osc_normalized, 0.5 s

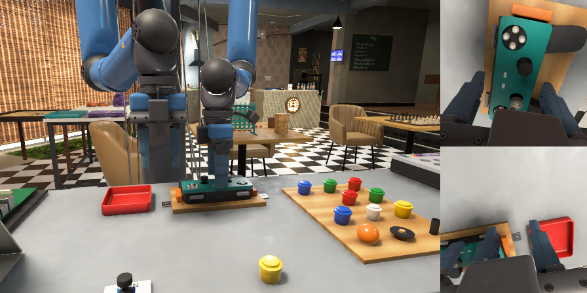R 401 -156 131, 0 0 -100, -28 -96 0, 42. L 348 -10 65, 0 0 -100, -96 27 0, 75. Base. Camera 902 -293 275, -86 45 -22, 46 89 1

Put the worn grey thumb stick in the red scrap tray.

[0.000, 0.000, 0.000, 0.000, 0.000, 0.000, 0.11, 0.001, -0.002, -0.074, 0.000, 0.000, 0.000, -0.60, 0.000, 0.000, 0.000]
